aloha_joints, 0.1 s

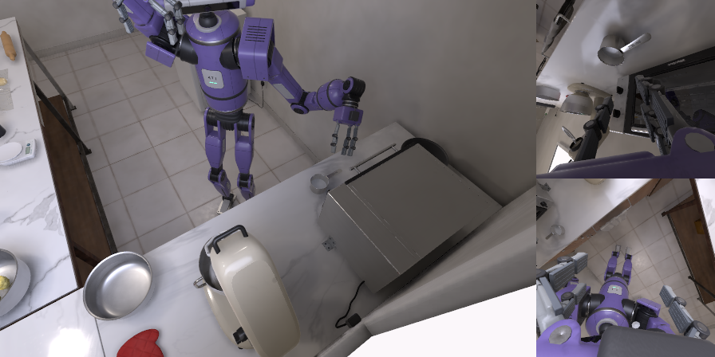R joints 158 53 -100 83 -32 106 -118, 336 -12 1564, 0 0 -100, 0 -100 0, 128. L joints -12 26 76 122 74 -100 -12, 219 586 1110, 75 -1 -66, -23 94 -27, 48. Torso joints 553. Camera 1006 457 1969, -56 -12 -82, -22 98 1
[-0.213, 0.454, 1.327, 2.123, 1.286, -1.740, -0.210, 0.38, 2.755, 0.932, -1.745, 1.442, -0.550, 1.851, -2.059, 1.00, 0.553]

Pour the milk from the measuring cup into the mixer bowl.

[-0.379, 0.589, 1.152, 2.037, 1.370, -1.675, -0.529, 0.38, 2.760, 0.932, -1.744, 1.442, -0.550, 1.854, -2.056, 1.00, 0.552]
